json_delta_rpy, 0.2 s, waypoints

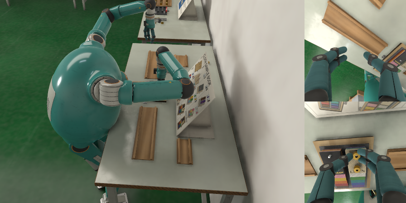R 394 9 911, -1 0 -100, -41 -91 0, 10, tips 0 -14 145, 12 13 146, -12 14 146. L 450 380 1043, 0 0 -100, 13 -99 0, 40, tips 0 29 145, 12 -28 146, -12 -28 146. Base. Camera -58 -1113 1813, 26 72 -64, 94 -33 1

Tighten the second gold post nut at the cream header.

{"right": {"position": {"x": 0.4, "y": -1.8, "z": 1.2}, "rotation": {"roll": 0.0, "pitch": 0.0, "yaw": -24.0}, "grip": 0.00, "thumb": {"thumb_x": 0.0, "thumb_y": 6.0, "thumb_z": -2.2}, "index": {"index_x": 0.0, "index_y": -2.7, "index_z": -1.4}, "middle": {"middle_x": 0.0, "middle_y": -5.6, "middle_z": -1.7}}, "left": {"position": {"x": 0.0, "y": -0.1, "z": -0.1}, "grip": 0.31, "thumb": {"thumb_x": 0.0, "thumb_y": -0.5, "thumb_z": 0.5}, "index": {"index_x": 0.0, "index_y": 0.4, "index_z": -0.1}, "middle": {"middle_x": 0.0, "middle_y": -0.1, "middle_z": -0.1}}}
